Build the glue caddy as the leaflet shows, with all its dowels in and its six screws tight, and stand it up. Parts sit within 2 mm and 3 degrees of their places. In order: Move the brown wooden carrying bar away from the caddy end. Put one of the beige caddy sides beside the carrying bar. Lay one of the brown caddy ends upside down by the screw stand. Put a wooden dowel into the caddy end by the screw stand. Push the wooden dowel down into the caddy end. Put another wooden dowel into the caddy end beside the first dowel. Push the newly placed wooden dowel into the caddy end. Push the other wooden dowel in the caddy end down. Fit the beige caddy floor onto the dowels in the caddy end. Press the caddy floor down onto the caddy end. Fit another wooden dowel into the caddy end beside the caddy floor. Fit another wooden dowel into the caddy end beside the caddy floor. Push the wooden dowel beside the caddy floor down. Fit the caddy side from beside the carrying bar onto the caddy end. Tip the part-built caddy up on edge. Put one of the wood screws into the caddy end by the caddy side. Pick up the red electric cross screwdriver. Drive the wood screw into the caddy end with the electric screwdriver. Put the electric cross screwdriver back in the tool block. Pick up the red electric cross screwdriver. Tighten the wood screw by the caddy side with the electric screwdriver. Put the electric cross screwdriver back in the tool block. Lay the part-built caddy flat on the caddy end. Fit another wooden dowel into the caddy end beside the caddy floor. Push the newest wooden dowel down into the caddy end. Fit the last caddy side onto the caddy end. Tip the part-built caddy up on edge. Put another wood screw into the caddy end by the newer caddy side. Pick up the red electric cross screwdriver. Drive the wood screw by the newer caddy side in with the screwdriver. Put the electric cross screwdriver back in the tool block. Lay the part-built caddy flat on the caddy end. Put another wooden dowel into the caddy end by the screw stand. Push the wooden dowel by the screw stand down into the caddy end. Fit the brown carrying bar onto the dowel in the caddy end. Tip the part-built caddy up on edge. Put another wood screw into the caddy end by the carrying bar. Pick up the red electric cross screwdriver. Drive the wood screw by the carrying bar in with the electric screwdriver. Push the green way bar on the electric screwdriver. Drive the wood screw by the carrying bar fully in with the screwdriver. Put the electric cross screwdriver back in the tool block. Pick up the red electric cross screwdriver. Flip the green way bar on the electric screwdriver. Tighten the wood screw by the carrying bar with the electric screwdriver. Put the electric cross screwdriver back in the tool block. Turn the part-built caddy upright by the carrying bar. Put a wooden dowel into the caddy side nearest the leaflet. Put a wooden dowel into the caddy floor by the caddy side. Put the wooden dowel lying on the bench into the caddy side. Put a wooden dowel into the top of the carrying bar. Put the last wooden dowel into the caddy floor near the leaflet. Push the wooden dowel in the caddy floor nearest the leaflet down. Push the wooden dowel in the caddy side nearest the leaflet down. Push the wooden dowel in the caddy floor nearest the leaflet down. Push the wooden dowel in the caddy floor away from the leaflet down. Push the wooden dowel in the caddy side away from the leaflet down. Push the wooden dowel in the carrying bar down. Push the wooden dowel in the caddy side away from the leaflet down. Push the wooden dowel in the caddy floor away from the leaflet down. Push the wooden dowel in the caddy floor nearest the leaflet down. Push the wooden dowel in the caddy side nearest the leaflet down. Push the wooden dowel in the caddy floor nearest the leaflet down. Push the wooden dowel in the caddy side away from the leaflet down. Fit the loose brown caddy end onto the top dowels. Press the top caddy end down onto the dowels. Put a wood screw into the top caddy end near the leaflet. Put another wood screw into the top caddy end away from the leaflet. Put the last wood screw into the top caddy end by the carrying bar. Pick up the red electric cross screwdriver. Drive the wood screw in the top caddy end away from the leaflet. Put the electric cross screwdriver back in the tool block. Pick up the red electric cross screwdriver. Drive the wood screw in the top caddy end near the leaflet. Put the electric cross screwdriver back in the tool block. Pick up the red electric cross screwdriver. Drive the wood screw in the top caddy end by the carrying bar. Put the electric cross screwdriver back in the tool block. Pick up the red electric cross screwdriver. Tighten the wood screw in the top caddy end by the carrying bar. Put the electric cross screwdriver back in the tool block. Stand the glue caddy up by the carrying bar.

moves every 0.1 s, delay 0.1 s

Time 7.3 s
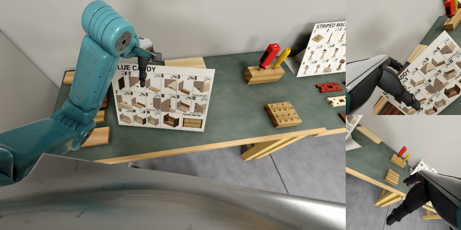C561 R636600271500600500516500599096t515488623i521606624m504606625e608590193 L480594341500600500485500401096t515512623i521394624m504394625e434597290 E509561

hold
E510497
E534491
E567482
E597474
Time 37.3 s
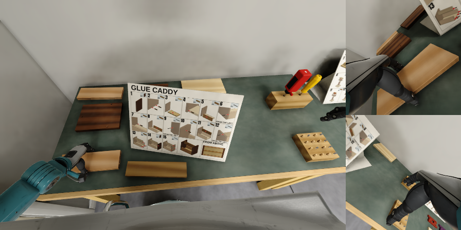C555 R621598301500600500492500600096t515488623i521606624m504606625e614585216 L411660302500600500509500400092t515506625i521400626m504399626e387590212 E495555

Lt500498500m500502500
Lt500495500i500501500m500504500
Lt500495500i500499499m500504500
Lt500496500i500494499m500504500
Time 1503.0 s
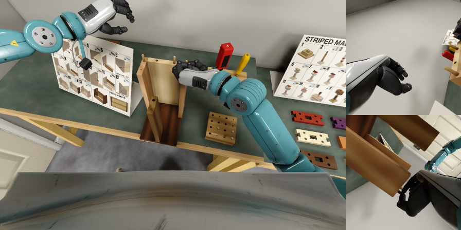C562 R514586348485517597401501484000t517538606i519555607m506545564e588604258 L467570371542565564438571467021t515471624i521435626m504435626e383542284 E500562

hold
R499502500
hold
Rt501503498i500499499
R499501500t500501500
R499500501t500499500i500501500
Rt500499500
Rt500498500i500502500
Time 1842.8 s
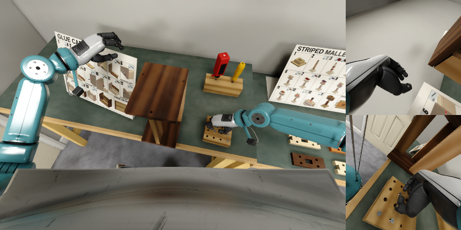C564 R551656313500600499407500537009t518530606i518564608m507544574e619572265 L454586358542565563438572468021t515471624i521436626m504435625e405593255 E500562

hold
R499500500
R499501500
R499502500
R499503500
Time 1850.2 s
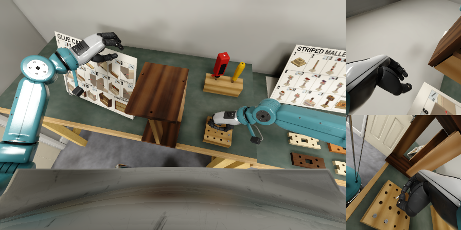C563 R551649313500600500407500537000t518537606i519553607m507544568e622568264 L454586358542565563438572468021t515471624i521436626m504435625e405593256 E500562

hold
hold
R498495502
R496488504
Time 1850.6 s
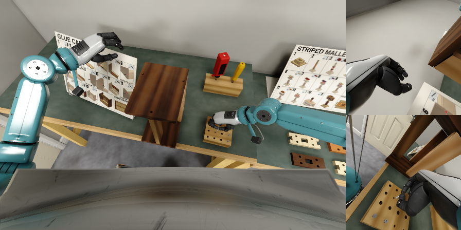C563 R551649313500600500407500537000t518537606i519553607m507544568e622568264 L454586358542565563438572468021t515471624i521436626m504435625e405593256 E500562

R495480507
R495475509
R494473509
R493473508
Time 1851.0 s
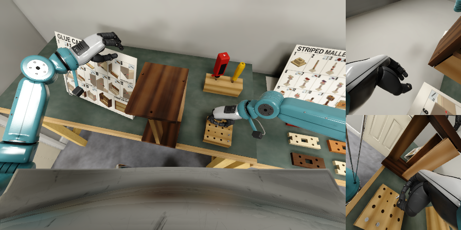C562 R545641314500600500407500538000t518537606i519553607m507544568e618566264 L450587357543565563438572468021t515471624i521436626m504435625e400594255 E500562

R492472507
R492471508
R492472509
R491472509
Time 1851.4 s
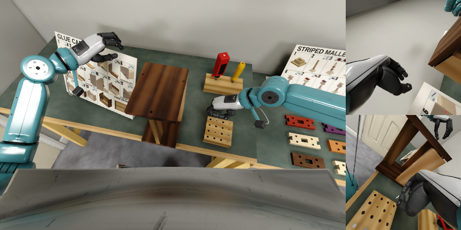C563 R546627319500600500407500537000t518537606i519553607m507544568e623562269 L454586358542565563438572468021t515471624i521436626m504435625e405593255 E500562

R492473508
R492473507e499490510
R491473506
R490472505
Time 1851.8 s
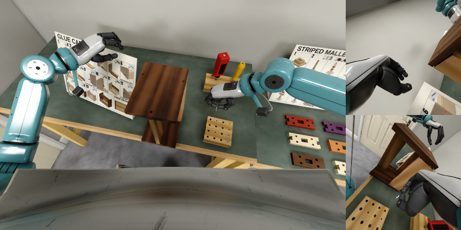C564 R542615322500600500407500537000t518537606i519553607m507544568e622558274 L454586358542565563438572467021t515471624i521436626m504435625e405593255 E500562

R489472504
R489472503
R489472503
R490472504
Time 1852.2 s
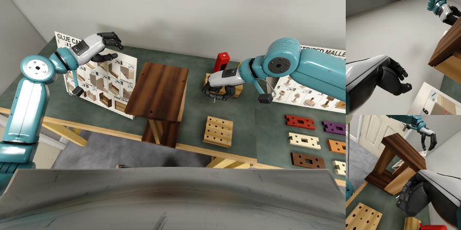C563 R538603324500600500407500537000t518537606i519553607m507544568e620555278 L454586358542565563438572468021t515471624i521436626m504435625e405593256 E500562

R489473503
R489474503
R489473503
R490474504
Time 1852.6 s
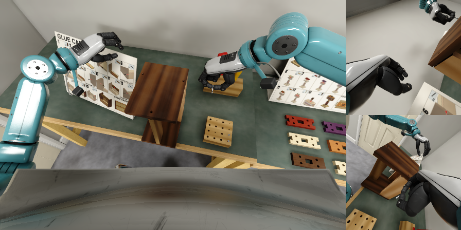C564 R534593325500600500407500537000t518537606i519553607m507544568e618553282 L454586358542565563438572468021t515471624i521436626m504435625e405593255 E500562

R488477504
R485482504
R481487505
R479491507
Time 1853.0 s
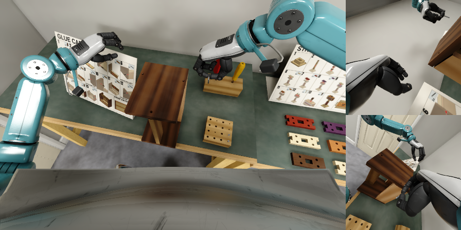C563 R528583327500600499407500537000t518537606i519553607m507544568e613550288 L454586358542565563438572468021t515471624i521436626m504435625e405593256 E500562

R476495507e481496517
R474499508
R473500508
R472500508
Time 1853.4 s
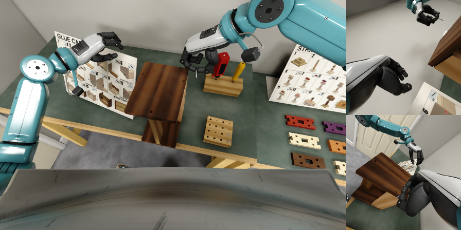C563 R518580330500600499407501537000t518537606i519553607m507544568e605549295 L454585358542565563438572467021t515471624i521436626m504435625e405593256 E500562

R472500508
R472501508
R472501508
R472499508
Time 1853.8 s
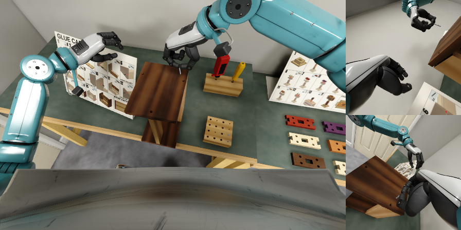C563 R506581333500600499407501537000t518537606i519553607m507544568e594549301 L454585358542565563438572467021t515471624i521436626m504435625e405593256 E500562

R472498508
R472498509
R472500509
R472503508
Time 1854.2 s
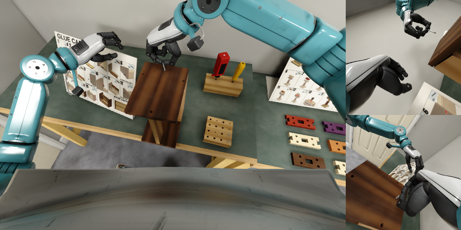C563 R493580337500600499407501537000t518537606i519553607m507544568e579548306 L454585358542565563438572467021t515471624i521436626m504435625e405593256 E500562

R472505507
R473506507
R478506505
R483506503
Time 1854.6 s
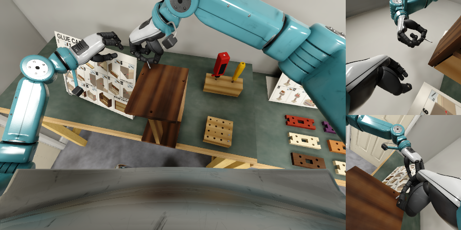C564 R482582340500600499407501537000t518537606i519553607m507544568e570548308 L454585358542565563438572467021t515471624i521436626m504435625e405593256 E500562

R488506502
R492504502
R495502501
hold
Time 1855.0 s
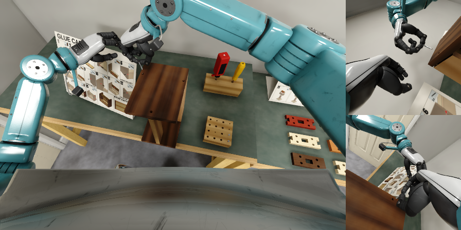C563 R476584341500600499407501537000t518537606i519553607m507544568e564549308 L454585358542565563438572467021t515471624i521436626m504435625e405593256 E500562

hold
hold
hold
R501502500
R501504500
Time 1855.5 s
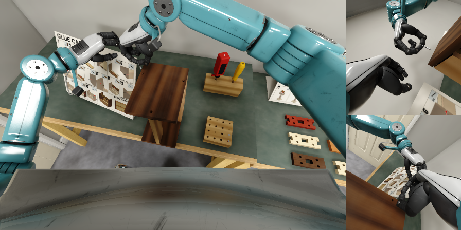C563 R476585341500600499407500537000t518537606i519553607m507544568e564549308 L454585358542565563438572468021t515471624i521436626m504435625e405593256 E500562

R500505500e502499500
R500505500
R501505501
R501506500
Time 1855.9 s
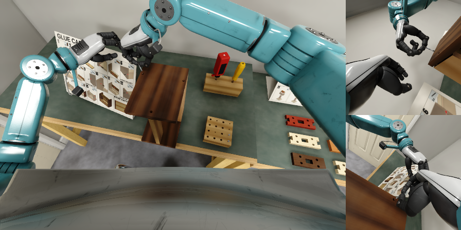C564 R476586341500600499407500537000t518537606i519553607m507544568e564549308 L454585358542565563438572468021t515471624i521436626m504435625e405593256 E500562

R500505500
R499503499
R499503500
R500504500
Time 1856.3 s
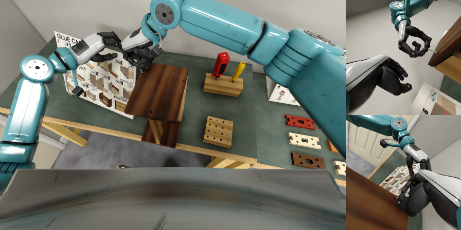C564 R476588341500600499407500537000t518537606i519553607m507544568e565550308 L454585358542565563438572468021t515471624i521436626m504435625e405593256 E500562

R500504500
R500504500
R500504500
R500504500
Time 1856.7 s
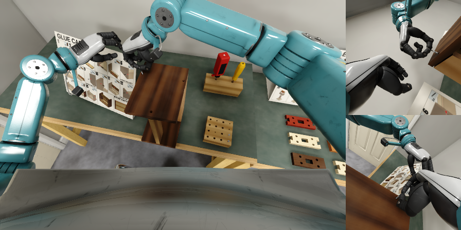C564 R476590341500600499407500537000t518537606i519553607m507544568e564551307 L454585358542565563438572468021t515471624i521436626m504435625e405593256 E500562

R500503500
hold
hold
hold
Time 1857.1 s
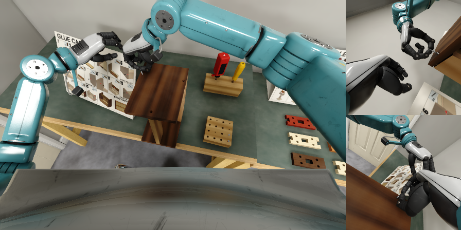C564 R476591341500600499407500537000t518537606i519553607m507544568e565552307 L454585358542565563438572468021t515471624i521436626m504435625e405593256 E500562

R501501500
R502503500
R502504500
R501504500
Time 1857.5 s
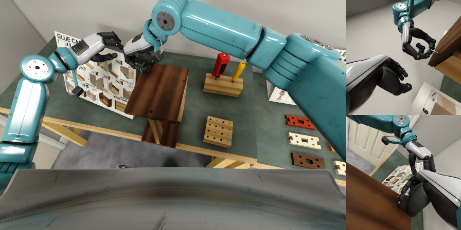C563 R476592341500600499407500537000t518537606i519553607m507544568e565552307 L454585358542565563438572468021t515471624i521436626m504435625e405593256 E500562

R500504500
R501504500
R501503499
R500502499
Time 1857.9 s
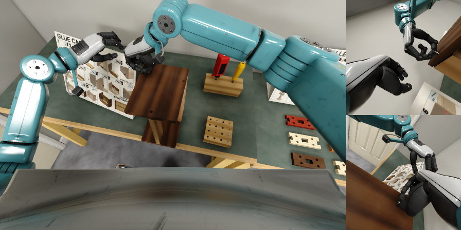C563 R477594341500600499407500537000t518537606i519553607m507544568e565553307 L454585358542565563438572468021t515471624i521436626m504435625e405593256 E500562

R500501500
R500501500
hold
hold
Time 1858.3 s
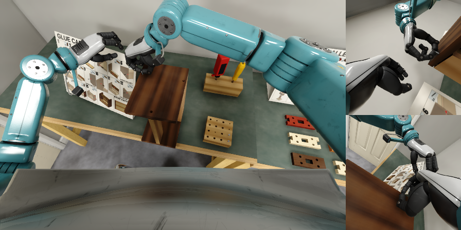C563 R477594341500600499407500537000t518537606i519553607m507544568e565553307 L454585358542565563438572468021t515471624i521436626m504435625e405593256 E500562

hold
hold
Rt500499500i500501500
Rt500498500i500502500
Rt500497500i500502500
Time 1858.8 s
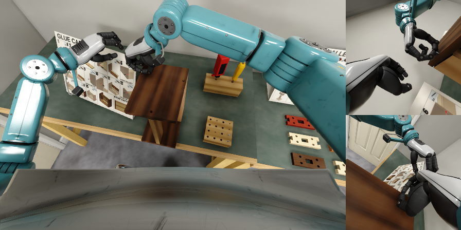C564 R477594341500600499407500537000t518536606i519554607m507544568e565553307 L454585358542565563438572468021t515471624i521436626m504435625e405593256 E500562

Ri500502500
Rt500498500i499504500m500500502
Rt500495500i499508500m500500504
Rm499500505
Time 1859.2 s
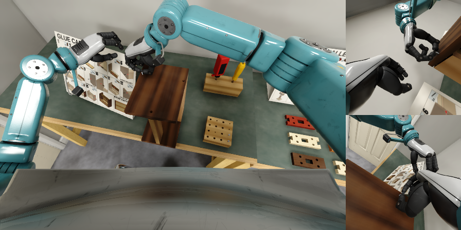C563 R477594341500600499407500537001t518534606i519558607m507543569e565553307 L454585358542565563438572468021t515471624i521436626m504435625e405593256 E500562

Ri499505501
Rm500500503
hold
Rm500500501
R500497500
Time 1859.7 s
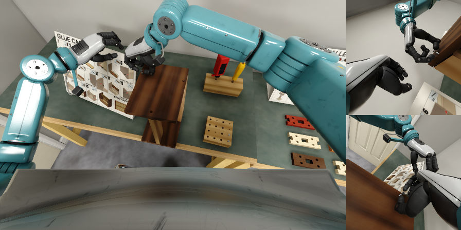C563 R477594341500600499407500537009t518530606i518564608m506543574e565553307 L454585358542565563438572468021t515471624i521436626m504435625e405593256 E500562

R500494500
R500491501
R500489501
R500486501
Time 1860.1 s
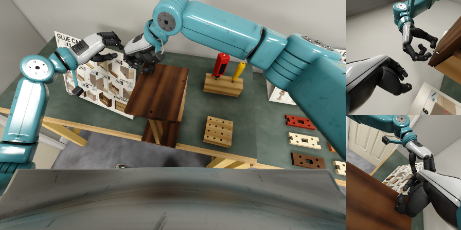C563 R477591341500600499407500537009t518530606i518564608m506543574e565551307 L454585358542565563438572468021t515471624i521436626m504435625e405593256 E500562

R499485500
R499490500
hold
hold
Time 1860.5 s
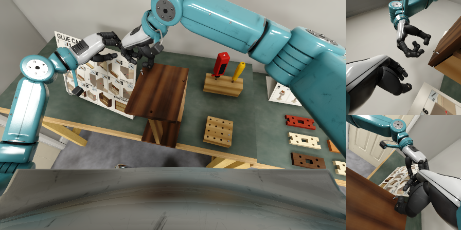C563 R477586341500600499407500537009t518530606i518564608m506543574e565549308 L454585358542565563438572468021t515471624i521436626m504435625e405593256 E500562

hold
R509497499
R518493497
R529492494
R536494490
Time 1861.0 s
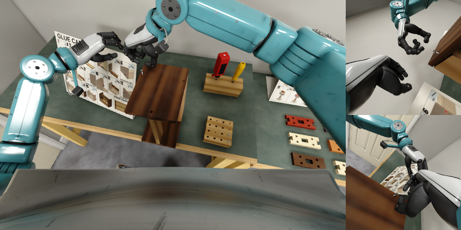C564 R480585341500600500407500537009t518530606i518564608m506543574e569549307 L454585358542565563438572468021t515471624i521436626m504435625e405593256 E500562

R540497488
R541500488e541500489
R542501488
R542501487
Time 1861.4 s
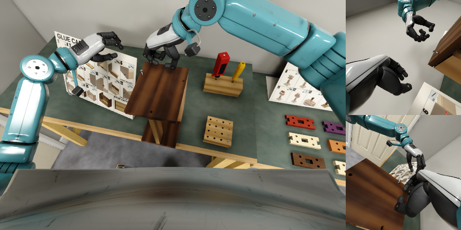C564 R497583336500600500407500537009t518530606i518564608m506543574e585550304 L454585358542565563438572468021t515471624i521436626m504435625e405593256 E500562

R542500487
R543500488
R543501489
R542502489
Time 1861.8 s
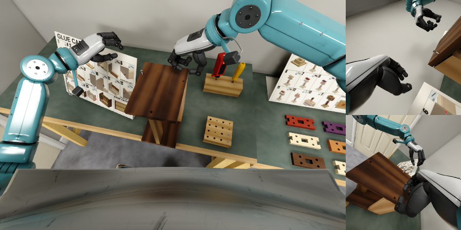C564 R515584331500600500407500537009t518530606i518564608m506543574e602551296 L454585358542565563438572468021t515471624i521436626m504435625e405593256 E500562

R540507489
R537513488
R534520487
R531526486
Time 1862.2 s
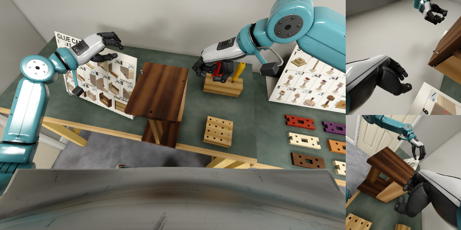C563 R534588325500600500407500537009t518530606i518564608m506543574e619551281 L454585358542565563438572468021t515471624i521436626m504435625e405593256 E500562

R531530485
R531531485
R532530487
R532530487
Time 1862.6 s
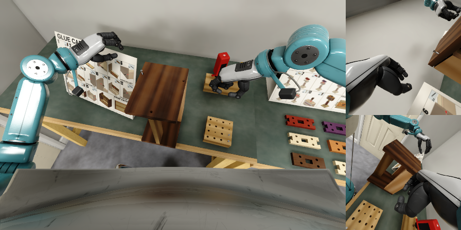C564 R548600319500600500407500537009t518530606i518564608m506543574e628551267 L454585358542565563438572468021t515471624i521436626m504435625e405593256 E500562

R531529487
R529528488
R524530489
R519534491
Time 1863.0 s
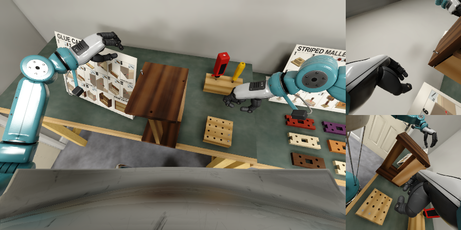C563 R559611314500600500407500537009t518530606i518564608m506543574e632550259 L454585358542565563438572468021t515471624i521436626m504435625e405593256 E500562

R511539494e500505497
R505543496
R501543497
R499543496
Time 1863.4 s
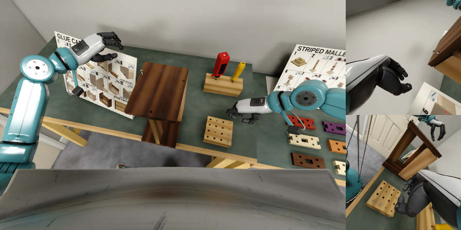C563 R565630311500600499407500537009t518530606i518564608m506543574e632554257 L454585358542565563438572467021t515471624i521436626m504435625e405593256 E500562

R499536496
R499529497
R500520498
R500514499
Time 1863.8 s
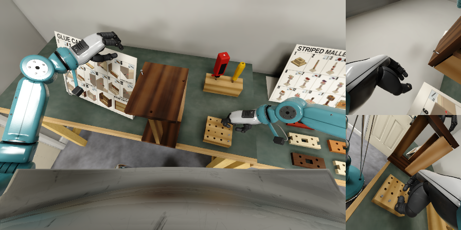C563 R564645310500600499407500537009t518530606i518564608m506543574e629561258 L454585358542565563438572468021t515471624i521436626m504435625e405593256 E500562

hold
R500502500
hold
hold
R500502500
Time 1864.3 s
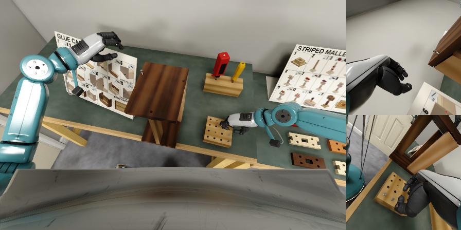C563 R565647310500600499407500537009t518530606i518564608m506543574e628562258 L454585358542565563438572468021t515471624i521436626m504435625e405593256 E500562

R501505500
R502509499
R502512499
R501513499
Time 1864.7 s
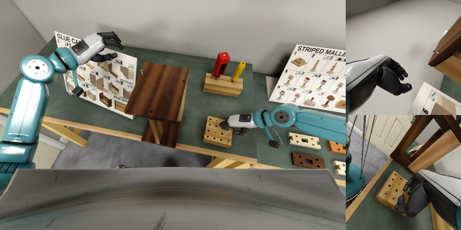C564 R565651309500600499407500537009t518530606i518564608m506543574e627563258 L454585358542565563438572468021t515471624i521436626m504435625e405593256 E500562

R501512499
R501510499
R501508499
R501506500
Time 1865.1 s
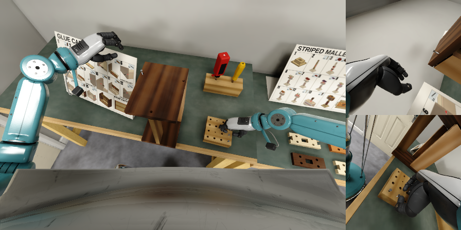C564 R566655309500600499407500537009t518530606i518564608m506543574e626566258 L454585358542565563438572468021t515471624i521436626m504435625e405593256 E500562

R501504500
hold
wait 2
R500501501
R500502501
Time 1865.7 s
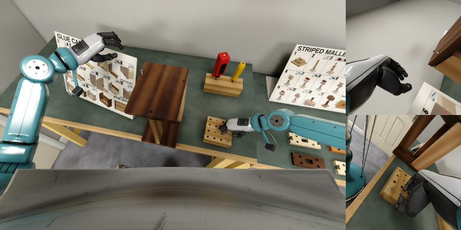C563 R566656309500600499407500537009t518530606i518564608m506543574e626566259 L454585358542565563438572468021t515471624i521436626m504435625e405593256 E500562

R500503500
R500504500
R499504499
R499503499
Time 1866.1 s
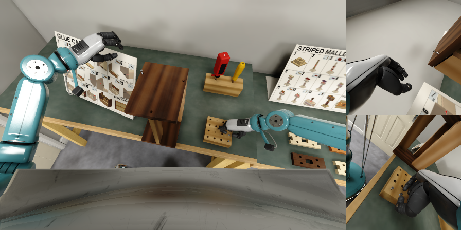C564 R566657309500600499407500537009t518530606i518564608m506543574e625567259 L454585358542565563438572468021t515471624i521436626m504435625e405593256 E500562

R500503499
R500503499
hold
R500502500
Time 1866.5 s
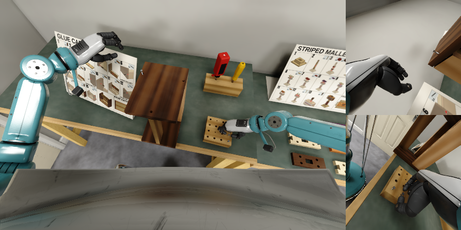C563 R565659309500600500407500537009t518530606i518564608m506543574e625568259 L454585358542565563438572468021t515471624i521436626m504435625e405593256 E500562

hold
R501501499
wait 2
R501502500
hold
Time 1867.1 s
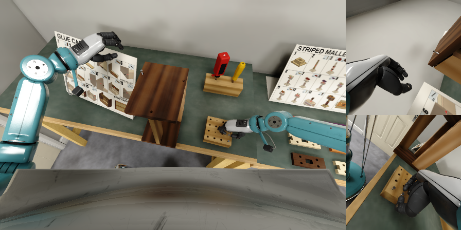C563 R566659309500600500407500537009t518530606i518564608m506543574e625568259 L454585358542565563438572468021t515471624i521436626m504435625e405593256 E500562

R502503499
hold
hold
R502503498
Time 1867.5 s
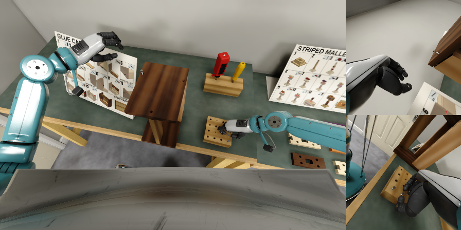C562 R561660307500600500407500538009t518530606i518564607m506543574e620569256 L450586357543565563438572468021t515471624i521436626m504435625e400594255 E500562

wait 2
R502503499
Rt500504501i500496501
hold
Rt500504500i501496500
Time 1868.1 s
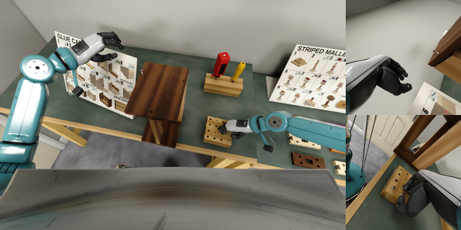C562 R561660307500600500407500538006t518532606i518563607m506543574e620569256 L450586357543565563438572468021t515471624i521436626m504435625e400594255 E500562

Ri501495501
Rt500502500
Ri500496501
Rt500502500i500495500
